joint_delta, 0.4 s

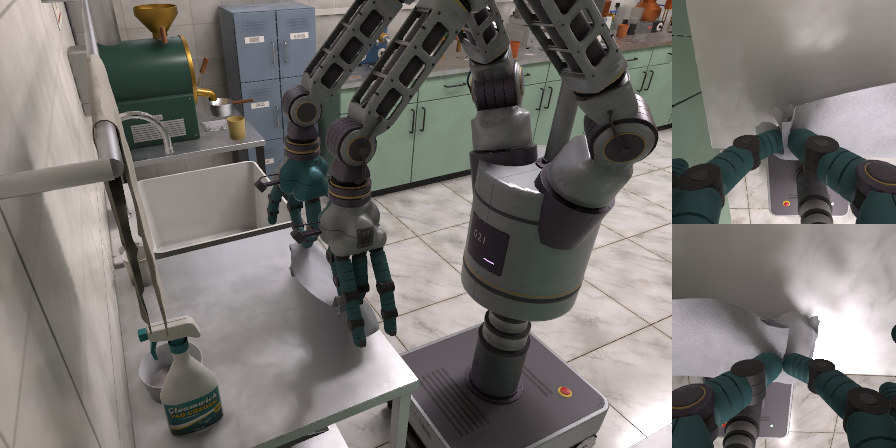R joints -40 48 -45 105 15 39 79, 663 -143 1016, 1 -3 -100, 8 -100 3, 0, tips 0 -17 232, 37 124 232, 0 10 236, -37 124 232. L joints -37 45 -38 105 7 39 91, 665 122 1018, 2 3 -100, -3 -100 -3, 0, tips 0 18 232, 37 -136 228, 0 -10 235, -37 -125 232. Torso joints 176. Camera 1034 856 1695, -36 -78 -52, -91 42 0

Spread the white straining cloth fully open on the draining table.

R501505500492499512502500t500512495m500482492r500500500 L502504500490499514500500t500488496i500493496m500516493r500500500
